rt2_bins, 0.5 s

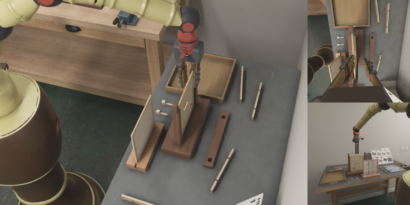R 751 -11 291, 1 0 -100, 93 -37 1, 30. Camera 690 -983 1355, -5 64 -77, 100 -3 -9

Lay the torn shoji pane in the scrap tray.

0 117 132 133 128 128 128 197
